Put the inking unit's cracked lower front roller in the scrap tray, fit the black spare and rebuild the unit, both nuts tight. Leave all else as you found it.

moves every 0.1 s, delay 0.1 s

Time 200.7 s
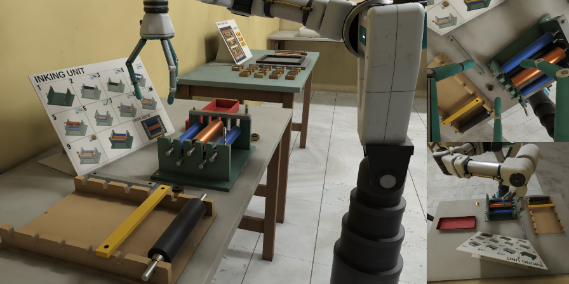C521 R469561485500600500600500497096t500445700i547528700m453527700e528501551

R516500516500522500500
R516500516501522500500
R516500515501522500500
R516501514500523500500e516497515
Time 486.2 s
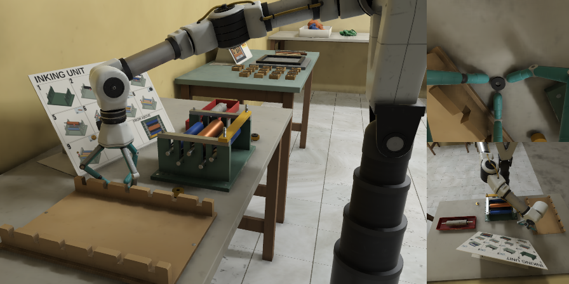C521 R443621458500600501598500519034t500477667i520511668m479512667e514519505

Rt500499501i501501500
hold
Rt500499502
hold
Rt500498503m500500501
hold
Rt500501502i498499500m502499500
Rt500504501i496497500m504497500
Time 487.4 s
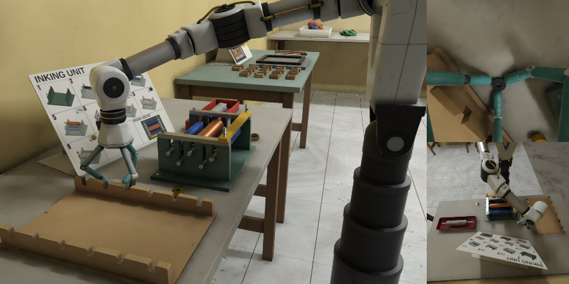C521 R442621458500600501598500519022t500483666i515508667m485509667e514519504

Rt500504501i496498500m501500500
Rt500499500i498499499m501499499
Rt500502498i495498497m504497497
Rm506497497
R502501500i496498498m505498498
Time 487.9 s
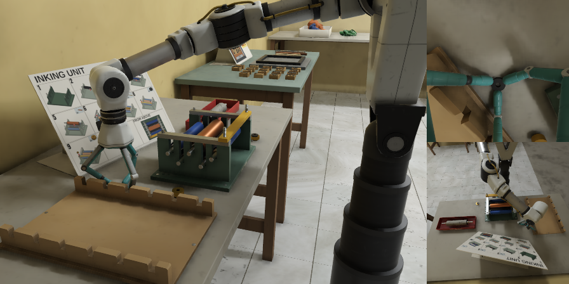C521 R442621458500600501598500519019t500484666i514508667m486507667e514520504

R502495500t500501500i498499499m504499499
R502487500t500501501m503500500
R500473499i498499500
R500463496m502499500
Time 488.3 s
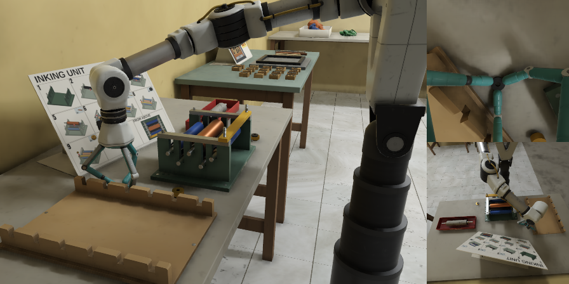C521 R443618458501600501598499519016t500485666i512507666m488507666e513517506

R501465487t500501500i499499500m501499500
R503475476t500501501i499500501m501499501
R505486462t500504501i497498501m503498501
R507494455i497498501m503498501
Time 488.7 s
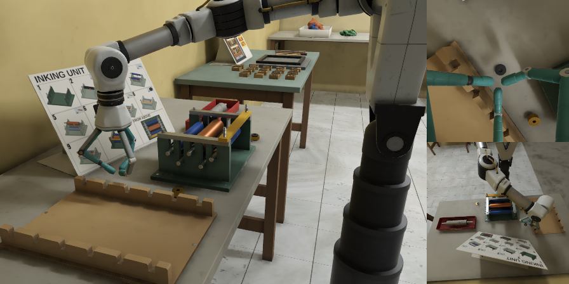C521 R443608453500600501598500519013t500486667i511506667m490506667e512512504

R506500462t500505500i496498500m504497500
R504504477t500505500i496498500m504497500
R502507490t500505500i496498500m504498500
R502509496t500505500i496498500m504498500
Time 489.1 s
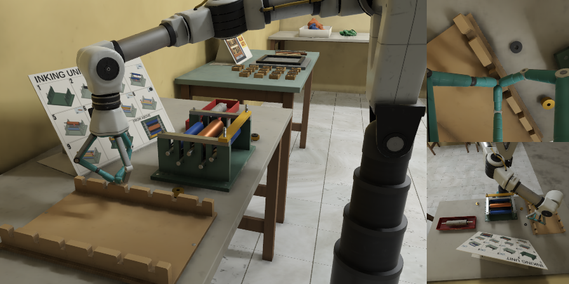C521 R444608441501600501598499519001t500493667i506504667m494503668e511513496

Rt500501500i499500500m501500500
R501503499t500502499i497498498m503498498
Ri498498498
hold
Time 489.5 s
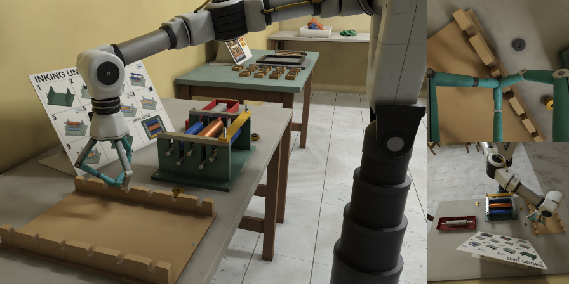C521 R444609441500600501598499519000t500495666i506503667m495503668e511514495

Rt500501500
R502501499
R502497500t500496501i502501500m498501500
R502491503t500488501i509505500m490506500
R500488512t500483501i514508500m485509500
R498487523t500486500i512507500
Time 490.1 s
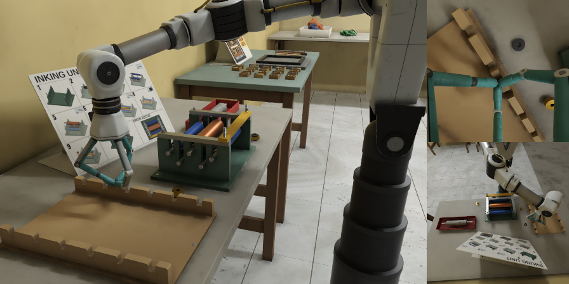C521 R444608442501600501598499519013t500486667i511506667m489506668e511512498

R497492532m493504500
R496497536
R497506533
R497514526
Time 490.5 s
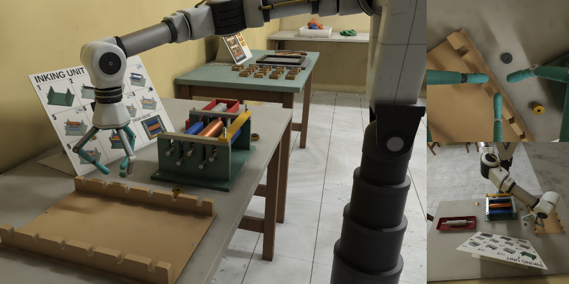C521 R443606453500600501598499519035t500476667i520512667m480512668e512511507

R498522515
R498526506
R500524501
R500517500
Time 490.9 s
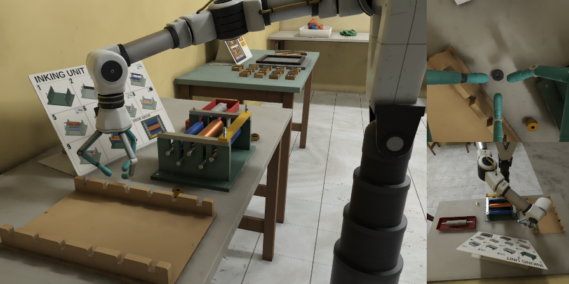C521 R442614459501600501598499519035t500476667i520512667m479512668e513516506

R501509500
R501503499500500501500
hold
R501499499
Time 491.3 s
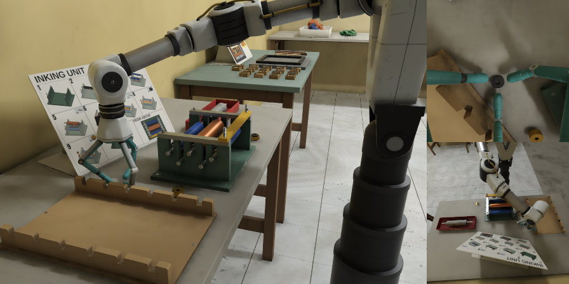C521 R442618459500600501598499519035t500476667i520512667m479512668e513518506

hold
hold
R501501499
R502504498
R502506498
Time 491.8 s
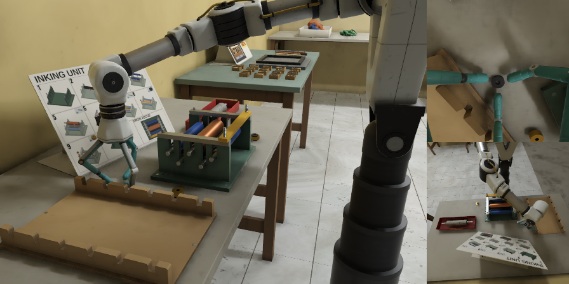C521 R442618459500600501598500519035t500476667i520512667m479512668e513518506

R502506497
R502506498
R502505498
hold
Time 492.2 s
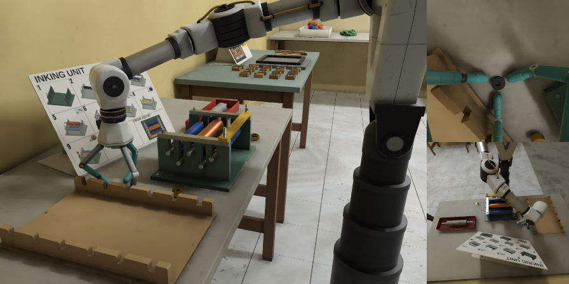C521 R442621458500600501598500519035t500476667i520512667m479512668e514520505

Rt500500501
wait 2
Rt500504501i496498500m504497500
hold
Rt500504501i496498500m504498500
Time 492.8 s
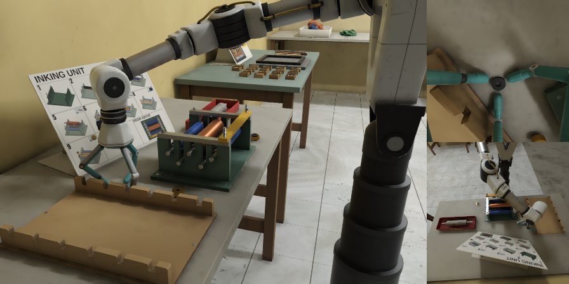C521 R442621458500600500598500519030t500478667i518511667m481511667e514520505

Rt500504501i496498500m504498500
Rt500504501i496498500m504498500
Rt500504501i496498500m504498500
Rt500499501i500499500m501500500
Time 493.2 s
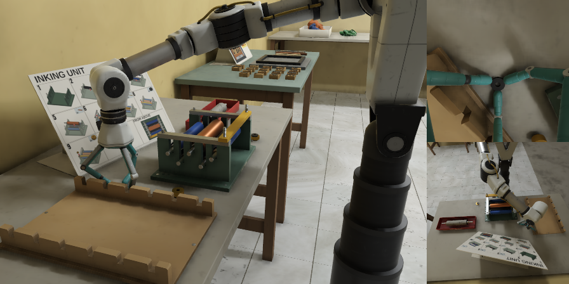C521 R442621458500600500598500519020t500484667i514508668m486508668e514520505

Rt500502499i497498498m503498498
Rt500503498i495497497m505497497
hold
R502500500
R502498500
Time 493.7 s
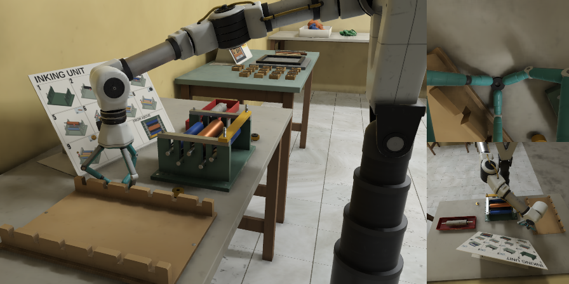C521 R442621458500600501598500519018t500484666i514508667m487507667e514520505

R501477500
R500441500e496464514
R502434482t500502500
R509464449
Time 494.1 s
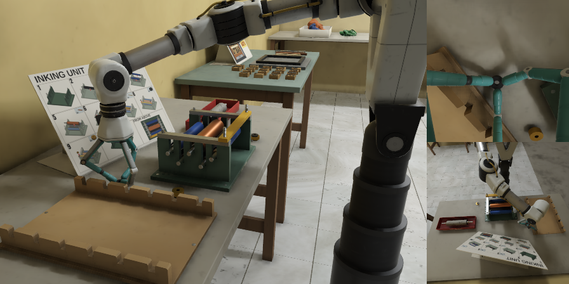C521 R442609458500600501598500519016t500485666i513507666m487507666e513510509

R512505438
R507525458t500503499
R501524488
hold
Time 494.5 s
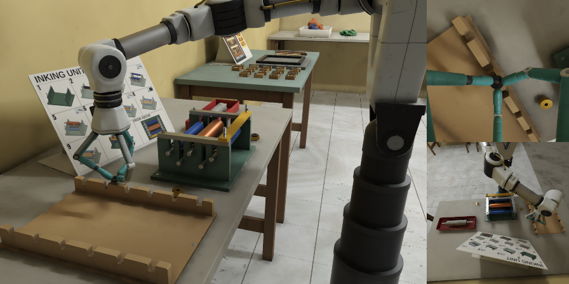C521 R444609442500600501598499519016t500486665i513508666m488507666e511513497

R501509503
hold
hold
R501507502t500501501i498498500m502499500
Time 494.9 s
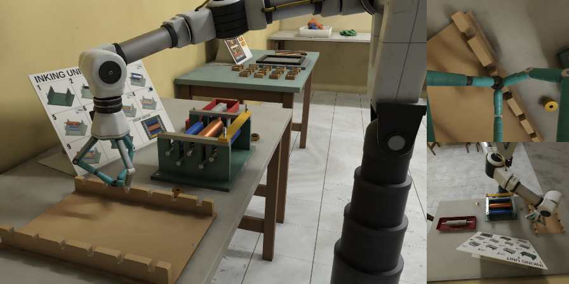C521 R444609442500600500598500519016t500486665i513508666m487508665e511513497

R501505502t500500501i500500501m501500500
R501505501t500499500i501500500m499500500
R500505500t500498500i502501500m498501500
R501505499t500497500i502501500
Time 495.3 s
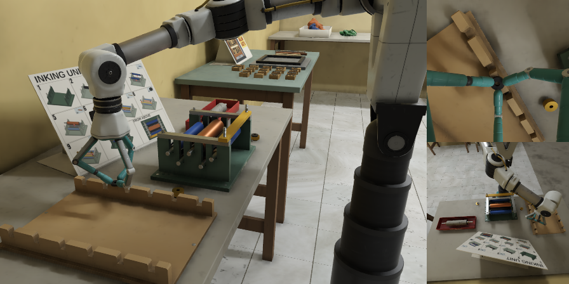C521 R444609442500600501598500519017t500486663i514508665m487508665e511513496

R501505498t500495502i503502501m497502501
Rt500490504i506503501m494503501
Rt500488506m495503502
Rt500490505i503501501
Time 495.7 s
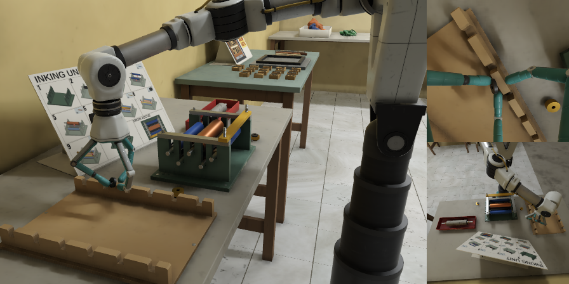C521 R444611441500600501598500519032t500477666i519511666m481511666e511514495

Rt500498502i501500501
Rt500502500
Rm499500500
Rt500502499
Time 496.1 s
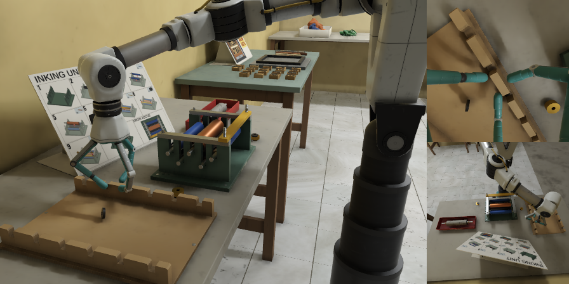C521 R444611442500600501598500519034t500476668i520512667m480512667e511514496

hold
hold
hold
R501499500
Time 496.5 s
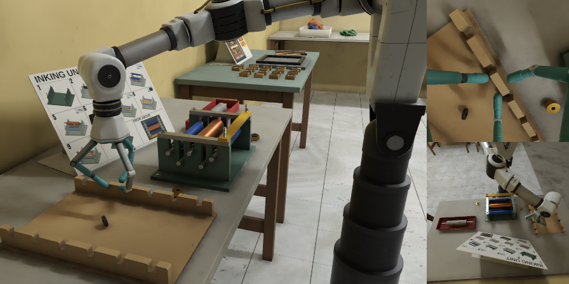C521 R444611442500600501598500519034t500476667i520512667m480512667e511514496

hold
hold
hold
hold
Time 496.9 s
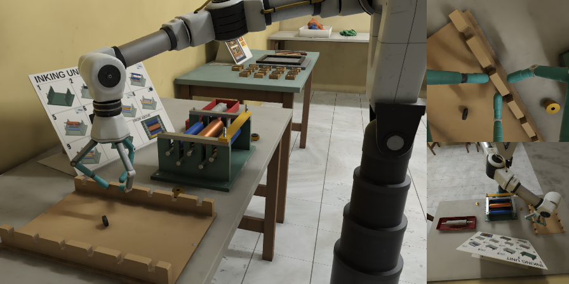C521 R444611442500600501598500519034t500476667i520512667m480512667e511514496

hold
hold
R501492498500502500500t500497500i503502500m497502500
R501485497500504500500
R501480495500508500500
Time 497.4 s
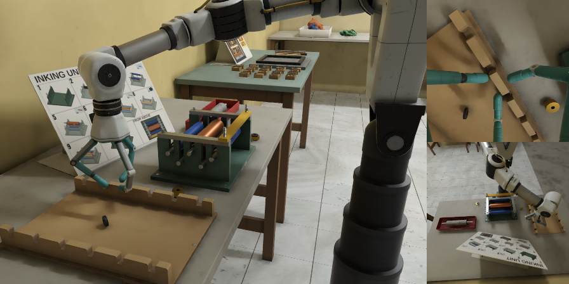C521 R444609442500600501599500517039t500474667i522513667m477513667e511512496

R501480492500512500500
R501486486500516500500
R501492482500519500500
R502497479500521500500
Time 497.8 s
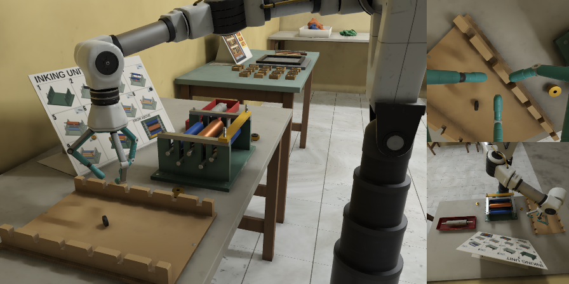C521 R444604438500600500600500499041t500473668i523513667m477514667e511510494

R502499479500522500500
R502500480501522500500
R503500480501522500500
R502500479500522500500
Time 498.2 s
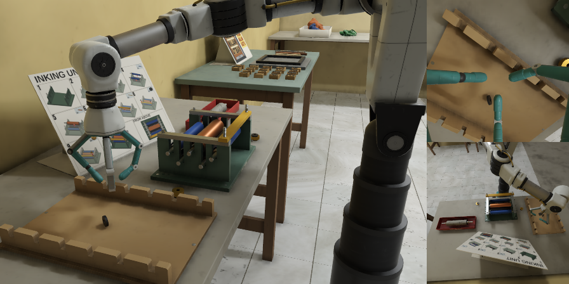C521 R445604431501600501596500472041t500473668i523513667m477514667e511510487

R502499479500522500500
R502498480500522500500
R502498480500522500500
R502499480500522501500
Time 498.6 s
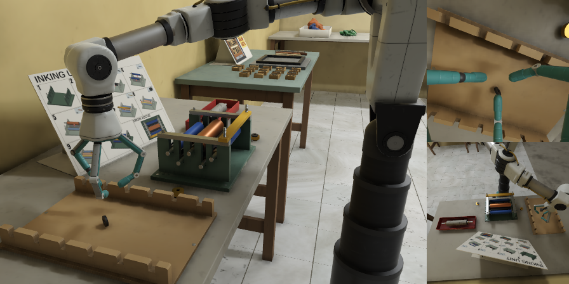C521 R445603423501600500584499446041t500473668i523513667m477514667e511511480

R502501481500521501500
R501508486500517500500
R501515491500513500500
R501518495500509500500
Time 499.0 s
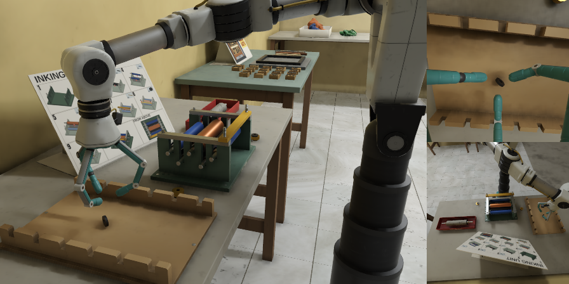C521 R445606418501600500570499429041t500473668i523513667m477514667e512513473

R501515497500506501500
R501509498
hold
hold
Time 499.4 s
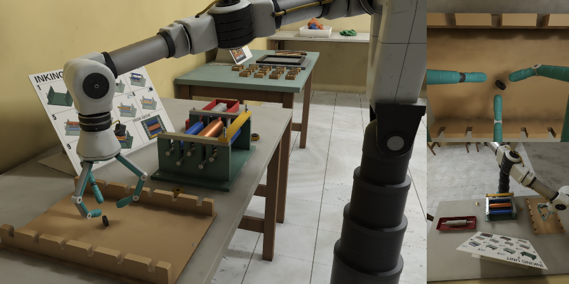C521 R445610417500600500566500425041t500473668i523513667m477514667e513516471

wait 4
R501499501
hold
hold
hold
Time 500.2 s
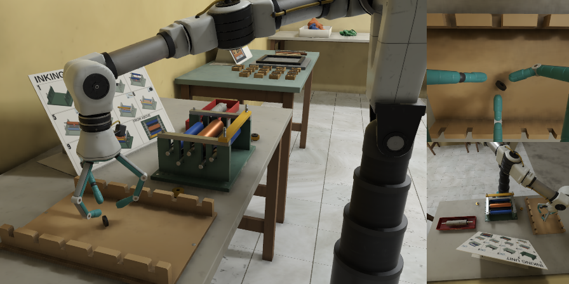C521 R445611417500600500566500425041t500473668i523513667m477514667e513516472

R502502500
R502506500
R502509500
R501509500
R503507502
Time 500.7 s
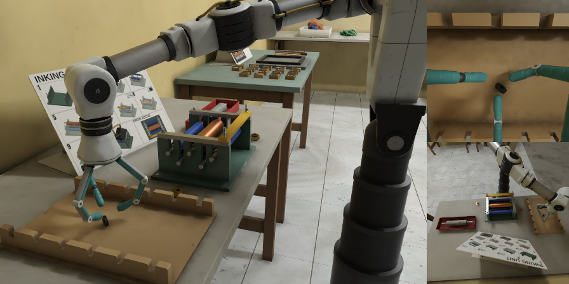C521 R445614418501600500566500425041t500473668i523513667m477514667e514518471

R506505503
R508503504
R508501504
hold
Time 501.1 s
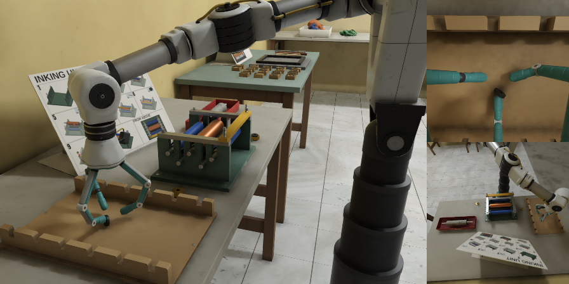C521 R447615419500600500566500425041t500473668i523513667m477514667e513518474

hold
hold
hold
hold
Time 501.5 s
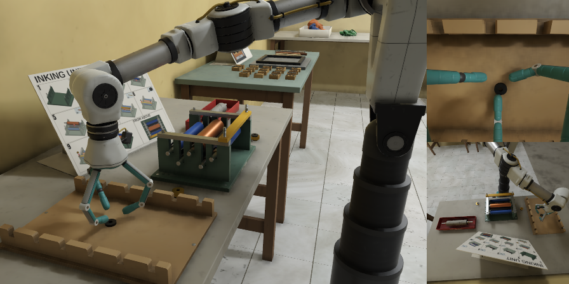C521 R447615419500600500566500425041t500473668i523513667m477514667e513518475

R501500497
R501501493
R501501490
R500501490
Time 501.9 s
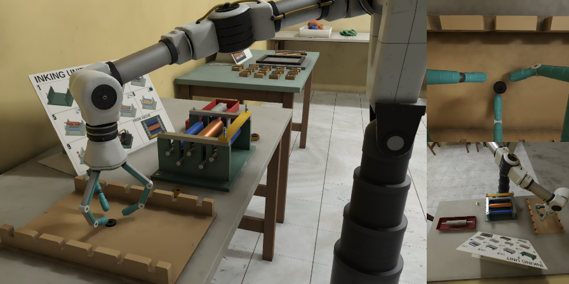C521 R447616417500600500566500425041t500473668i523513667m477514667e514518473

R500503491
R501506494
R501506496e506511487
R501505499e506512491
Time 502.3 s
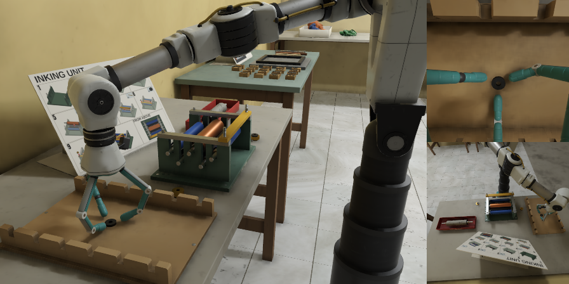C521 R447618415500600500566500425041t500473668i523513667m477514667e515520468

Re504509494
hold
hold
Rt500499501
